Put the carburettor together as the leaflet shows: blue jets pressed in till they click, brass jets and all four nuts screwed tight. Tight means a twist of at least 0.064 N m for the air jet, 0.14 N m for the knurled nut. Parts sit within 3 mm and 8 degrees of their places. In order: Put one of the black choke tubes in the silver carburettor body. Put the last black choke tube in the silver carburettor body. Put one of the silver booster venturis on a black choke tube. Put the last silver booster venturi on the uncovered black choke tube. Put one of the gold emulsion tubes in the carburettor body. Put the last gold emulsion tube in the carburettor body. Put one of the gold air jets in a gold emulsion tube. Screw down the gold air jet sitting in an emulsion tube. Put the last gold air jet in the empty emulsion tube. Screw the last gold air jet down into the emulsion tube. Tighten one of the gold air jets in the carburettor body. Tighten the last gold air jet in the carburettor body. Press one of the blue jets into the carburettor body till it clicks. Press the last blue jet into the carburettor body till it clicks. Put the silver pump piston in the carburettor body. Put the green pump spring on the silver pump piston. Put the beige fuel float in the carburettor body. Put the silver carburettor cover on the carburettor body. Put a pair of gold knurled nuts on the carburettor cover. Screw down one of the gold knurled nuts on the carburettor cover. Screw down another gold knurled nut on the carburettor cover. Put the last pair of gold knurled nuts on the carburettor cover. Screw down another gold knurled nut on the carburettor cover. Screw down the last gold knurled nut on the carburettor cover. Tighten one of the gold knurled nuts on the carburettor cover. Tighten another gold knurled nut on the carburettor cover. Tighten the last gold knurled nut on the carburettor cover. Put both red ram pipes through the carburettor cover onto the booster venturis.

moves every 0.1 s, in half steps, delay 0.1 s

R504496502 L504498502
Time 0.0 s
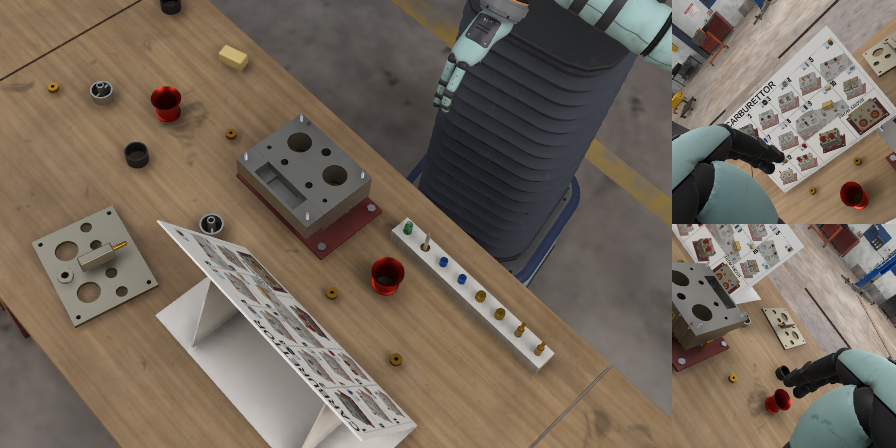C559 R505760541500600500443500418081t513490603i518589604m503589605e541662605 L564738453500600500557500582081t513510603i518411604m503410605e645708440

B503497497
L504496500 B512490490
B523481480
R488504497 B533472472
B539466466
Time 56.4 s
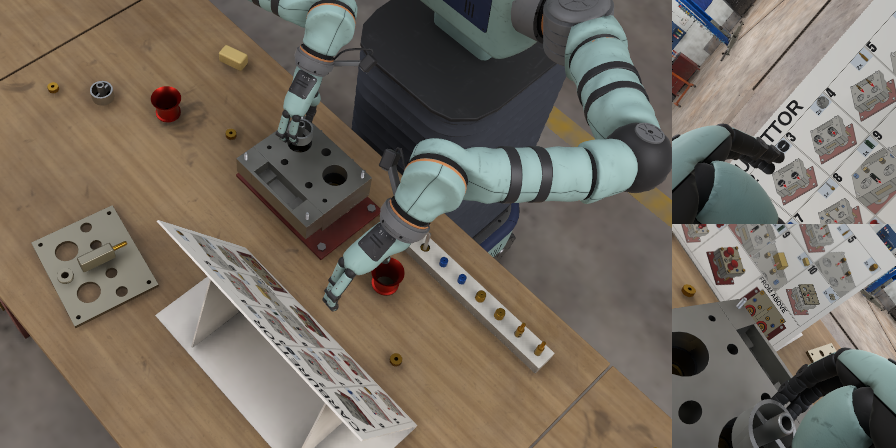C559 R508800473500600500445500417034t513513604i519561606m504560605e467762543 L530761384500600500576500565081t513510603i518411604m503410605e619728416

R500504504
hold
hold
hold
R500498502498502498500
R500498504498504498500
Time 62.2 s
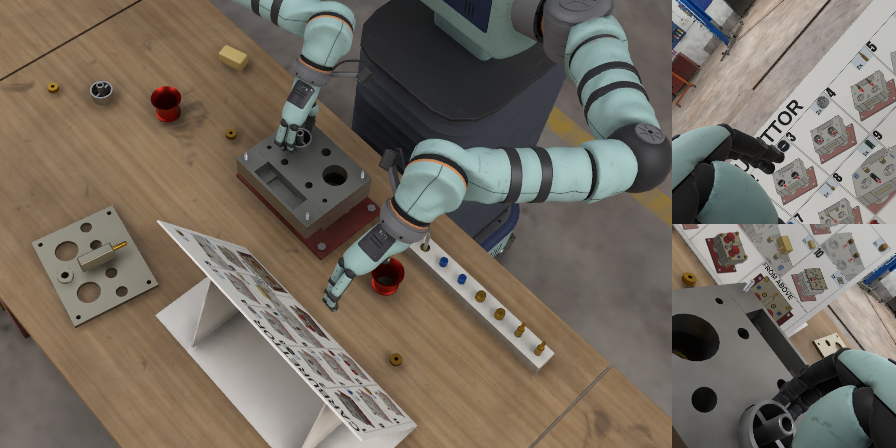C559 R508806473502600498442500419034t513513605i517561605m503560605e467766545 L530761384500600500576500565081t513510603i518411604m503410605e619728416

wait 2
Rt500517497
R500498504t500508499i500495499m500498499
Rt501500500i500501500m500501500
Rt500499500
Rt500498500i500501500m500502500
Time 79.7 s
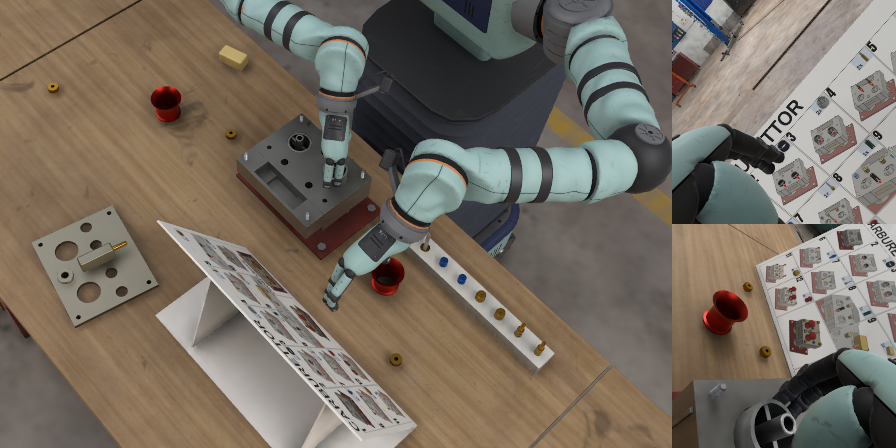C559 R523805456500600500488500401034t513514604i518561605m504560605e475769533 L530761384499600500576500565081t513510603i518411604m503410605e619728416

hold
R500498502
R500500502
hold
R500498504
hold
R500498504
R500498502
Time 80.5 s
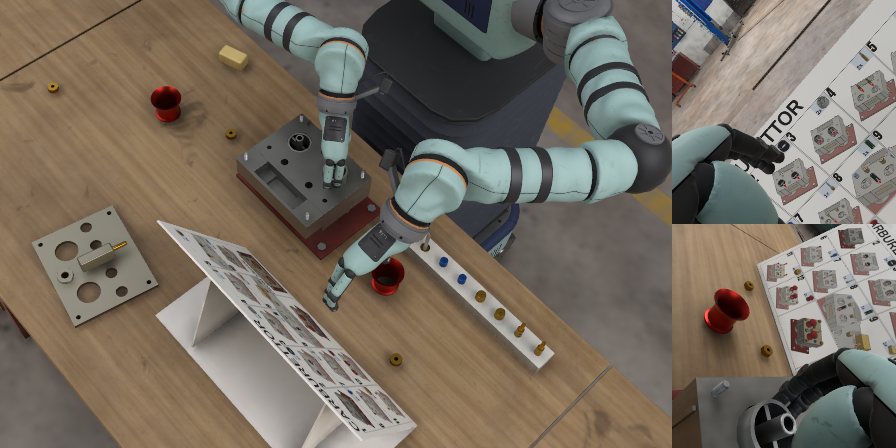C559 R523805456500600500488500401034t513514604i518561605m504560605e475769533 L530761384499600500576500565081t513510603i518411604m503410605e619728416

R500498502
R500498502
R500498504
R500498504
R500500502
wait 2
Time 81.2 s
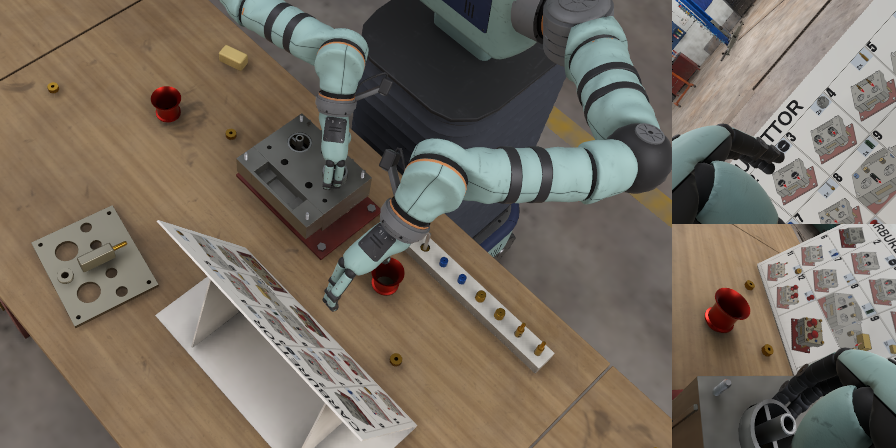C559 R523806456500600500488500401034t513513604i518561605m504560605e475769533 L530761384499600500576500565081t513510603i518411604m503410605e619728416

R500498502
R500496504
R502494502
hold
R498492502
hold
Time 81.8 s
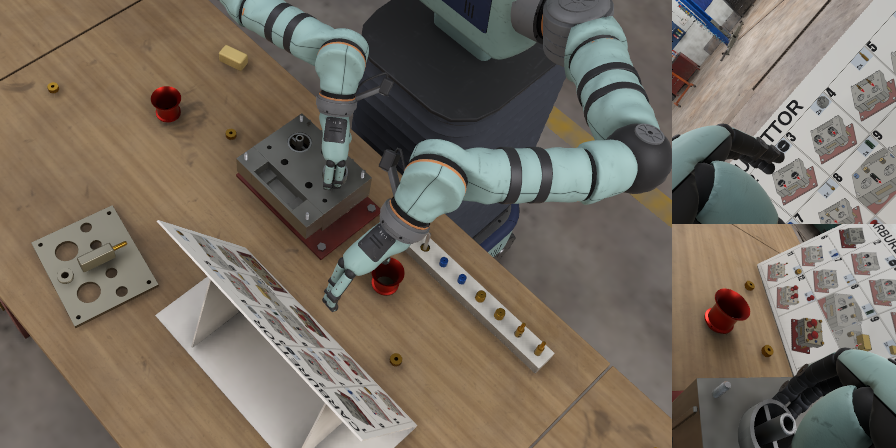C559 R523805456500600500488500401034t513513604i518561605m504560605e475769533 L530761384499600500576500565081t513510603i518411604m503410605e619728416

hold
R498498502
hold
R500500502
hold
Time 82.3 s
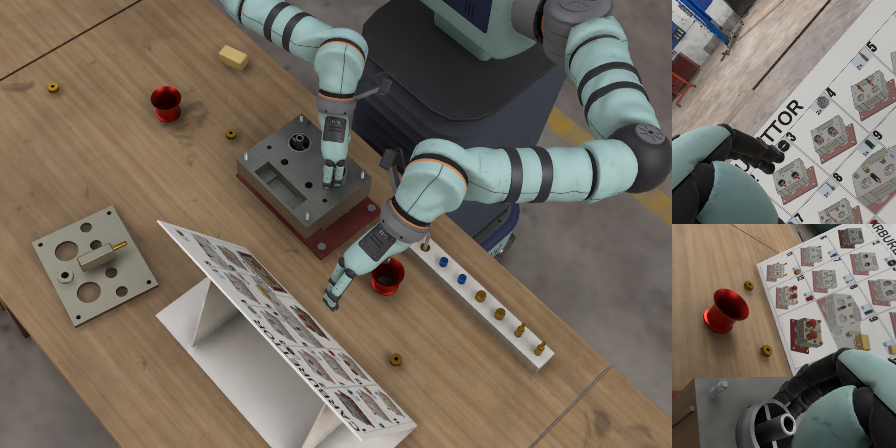C559 R523805456500600500488500401034t514513604i518561605m504560605e475769533 L530761384499600500576500565081t513510603i518411604m503410605e619728416

R500500502
hold
R500500504t500517497i499490498m500494498
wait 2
R498498504
R497498506
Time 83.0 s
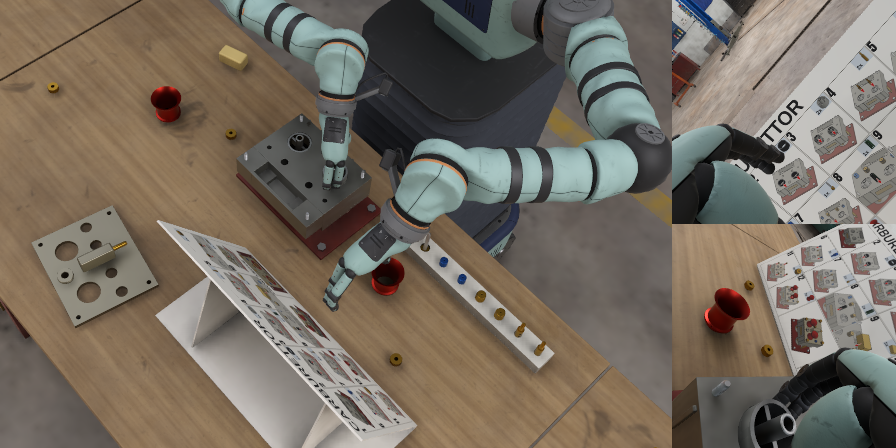C559 R523806456500600500488500401034t514513604i518561605m503560605e475770533 L530761384499600500576500565081t513510603i518411604m503410605e619728416

R499496506
R501494506
R500494504
hold
R500498504
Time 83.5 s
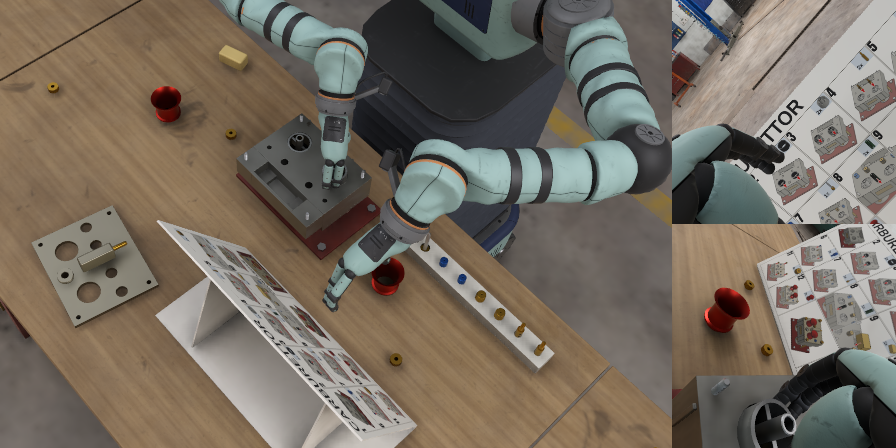C559 R523806456500600500488500401034t514514604i518561605m503560605e475769533 L530761384499600500576500565081t513510603i518411604m503410605e619728416

Rt499516497
R500498502
R500500502
R500500504
hold
R501496506
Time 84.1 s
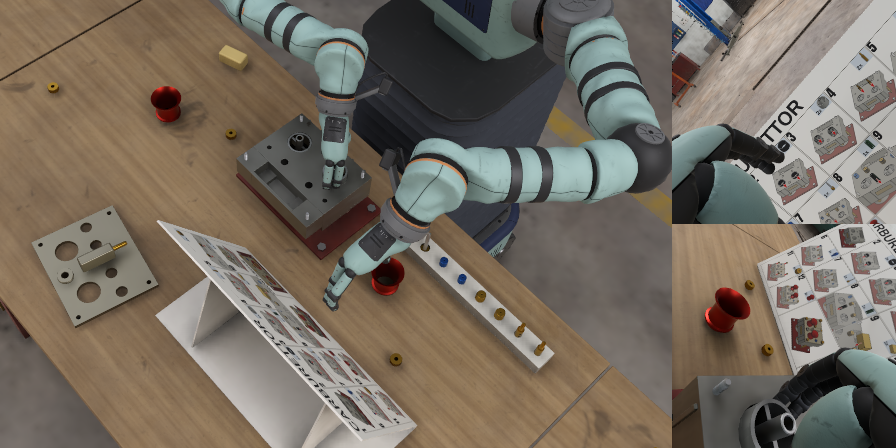C559 R523806456500600500488500401034t513514604i518561605m503560605e475769533 L530761384499600500576500565081t513510603i518411604m503410605e619728416

R502494504
R502496500
hold
R500498504
R500500504
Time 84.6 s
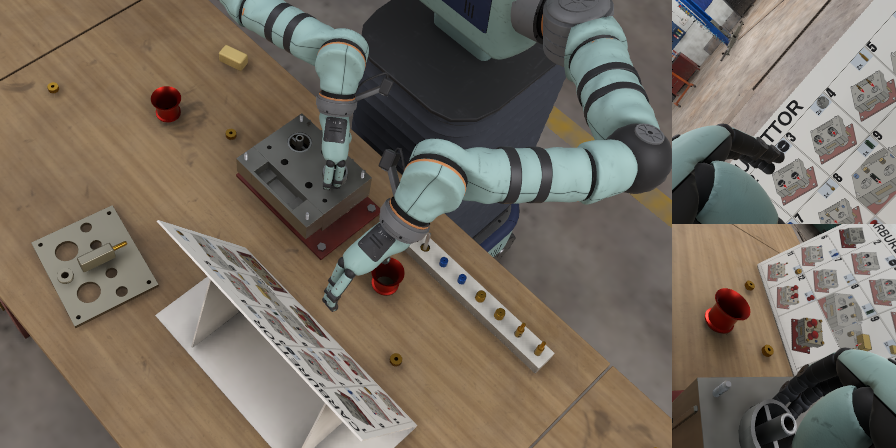C559 R523806456500600500488500401034t512514604i518561605m503560605e475769533 L530761384499600500576500565081t513510603i518411604m503410605e619728416

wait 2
R502498504
R502496502
hold
R500494500
R500492500
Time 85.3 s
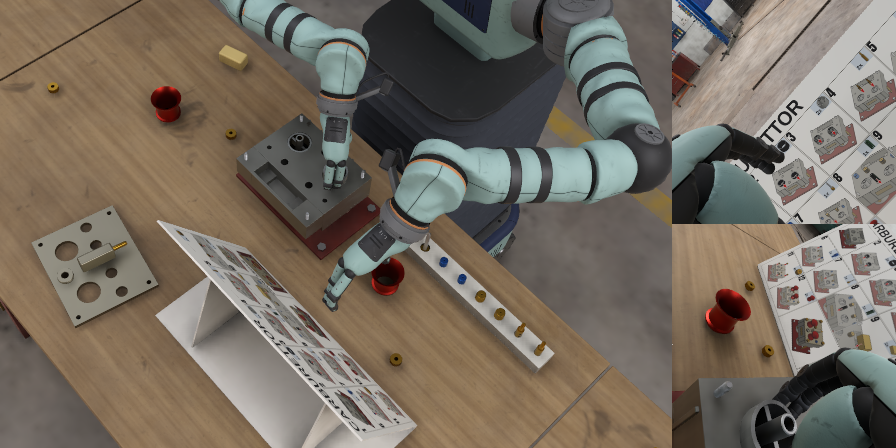C559 R524806456500600500488500401034t512514604i517561605m503560605e475769533 L530761384500600500576500565081t513510603i518411604m503410605e619728416

R500496500
R500498504
hold
R500500504
R500500502
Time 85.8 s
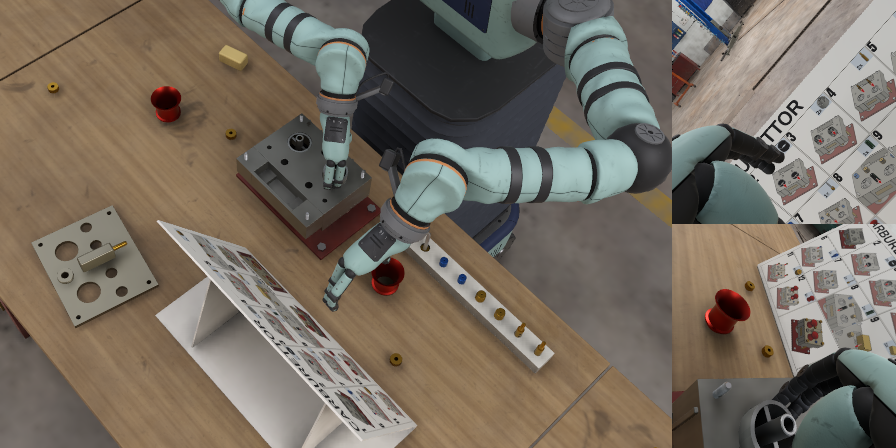C559 R524806456500600500488500401034t512513604i517561605m503560605e475769533 L530761384499600500576500565081t513510603i518411604m503410605e619728416

hold
R500500504
R498498502
R496496500
Rt502517497
R496494500
